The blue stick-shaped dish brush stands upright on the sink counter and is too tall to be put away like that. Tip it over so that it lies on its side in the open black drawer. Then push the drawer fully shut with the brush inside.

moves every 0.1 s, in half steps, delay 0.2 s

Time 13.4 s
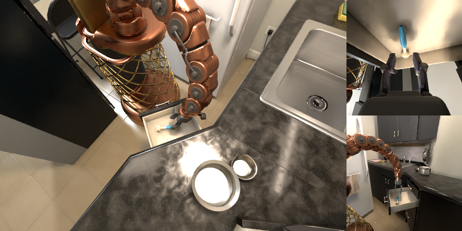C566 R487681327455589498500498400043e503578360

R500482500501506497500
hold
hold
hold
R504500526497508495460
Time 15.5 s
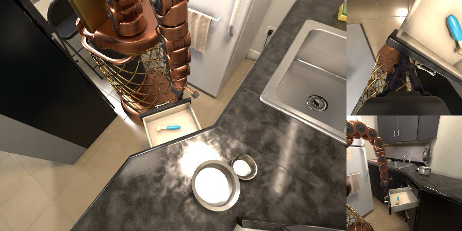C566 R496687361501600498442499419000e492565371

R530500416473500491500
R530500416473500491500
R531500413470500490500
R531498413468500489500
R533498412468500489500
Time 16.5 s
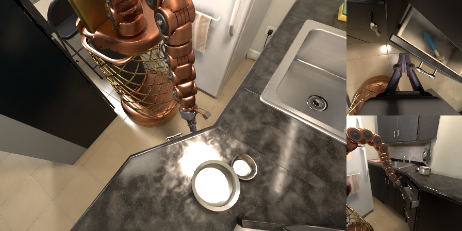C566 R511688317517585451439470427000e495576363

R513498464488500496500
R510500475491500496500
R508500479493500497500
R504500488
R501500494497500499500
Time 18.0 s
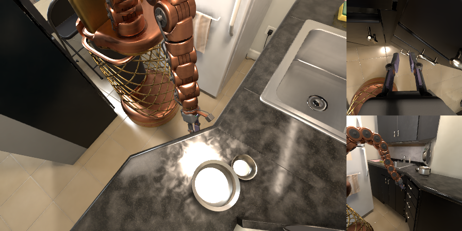C566 R512681315516587454440472425030e495569364

R488434533524500509540
R489454523518500506539
R494480513512500504500
hold
hold
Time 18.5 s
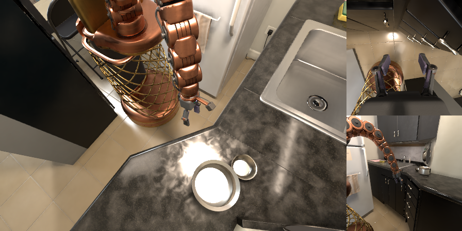C566 R508663326509596474441484421074e492552372

hold
hold
hold
hold
hold
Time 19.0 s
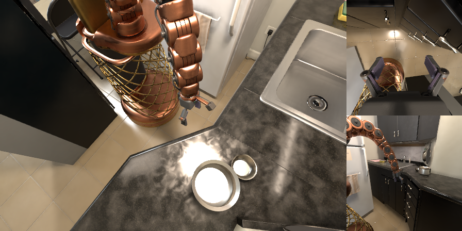C566 R508663326508597476442485420095e492551372

hold
hold
hold
hold
hold
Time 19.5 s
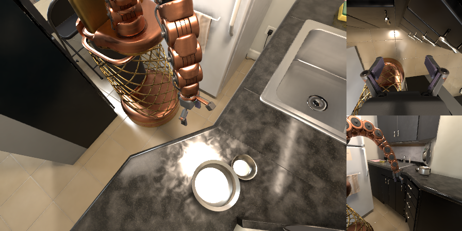C566 R508663326508597476442485420095e492551372

done
